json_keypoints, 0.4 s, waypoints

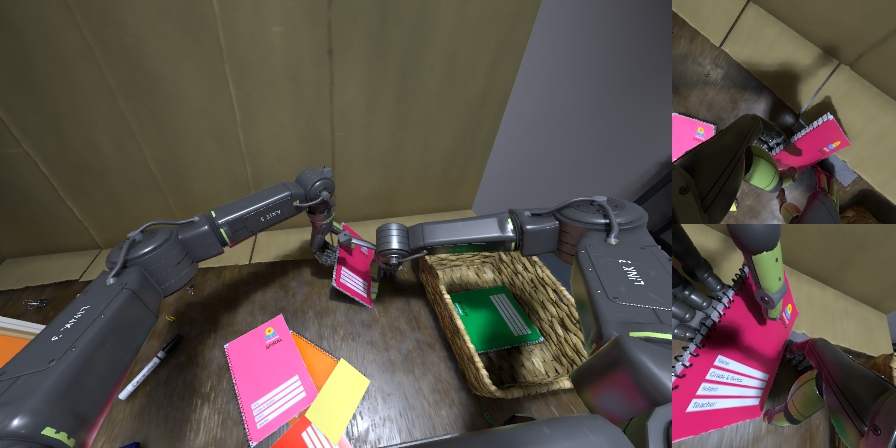R 424 -167 770, -31 14 -94, 85 -40 -34, 80, tips 15 0 124, 21 94 126, 4 94 125, -12 95 122, -27 94 107. L 494 -90 847, -19 -68 -70, -18 -68 71, 30, tips 15 -24 124, 21 -69 125, 4 -69 125, -12 -70 121, -27 -72 109. Base. Head -8 46. Camera 103 -13 1357, 69 -10 -72, -14 -99 0
{"right": {"points": [461.0, -184.1, 883.2, 381.7, -147.4, 787.0, 466.8, -187.1, 753.4], "thumb": [14.5, -0.5, 124.2], "index": [21.4, 94.2, 125.6], "middle": [3.9, 94.3, 125.1], "ring": [-12.4, 94.6, 121.8], "little": [-27.3, 94.0, 107.4]}, "left": {"points": [516.9, -8.0, 931.2, 489.4, -107.0, 864.3, 498.5, -73.1, 829.0], "thumb": [15.0, -24.5, 124.3], "index": [21.0, -69.3, 125.2], "middle": [3.9, -69.2, 125.2], "ring": [-12.4, -70.0, 121.4], "little": [-27.2, -72.1, 109.4]}, "base": [0.0, 0.0, 0.000], "head": [-0.139, 0.801]}

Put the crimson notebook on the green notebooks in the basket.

{"right": {"points": [460.7, -185.0, 883.0, 382.1, -146.7, 786.9, 466.5, -187.0, 753.3], "thumb": [14.6, -0.4, 124.3], "index": [21.4, 94.6, 125.6], "middle": [4.3, 93.5, 125.4], "ring": [-12.4, 93.8, 122.0], "little": [-28.0, 95.5, 107.1]}, "left": {"points": [516.8, -8.8, 932.1, 489.9, -105.6, 863.0, 497.8, -76.0, 832.2], "thumb": [15.0, -29.5, 124.3], "index": [21.0, -65.4, 125.2], "middle": [3.9, -69.7, 124.7], "ring": [-12.4, -65.0, 121.4], "little": [-27.2, -67.1, 109.4]}, "base": [0.2, -0.4, -0.001], "head": [-0.137, 0.801]}
